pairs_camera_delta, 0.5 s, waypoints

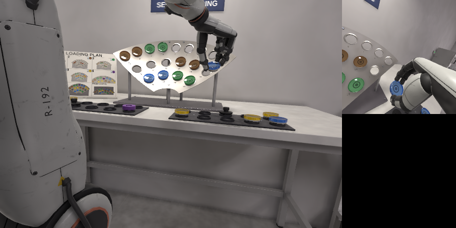R 165 -199 735, 13 77 62, 84 -42 35, 46, tips 21 32 176, 35 99 178, 9 99 178, -14 60 80, -31 59 72. Base. Camera 1007, 5 -98 -21

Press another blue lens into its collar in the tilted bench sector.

position x=-33 y=-125 z=+134 rotation rx=+28.5 ry=+13.9 rz=-4.5 grip=-14 thumb thumb_x=+3 thumb_y=+38 thumb_z=-11 index index_x=-3 index_y=-19 index_z=-5 middle middle_x=-1 middle_y=-18 middle_z=-6 ring ring_x=+0 ring_y=+0 ring_z=+0 little little_x=+1 little_y=+0 little_z=+0 | base forward=+0 left=+0 turn_left=+0.0
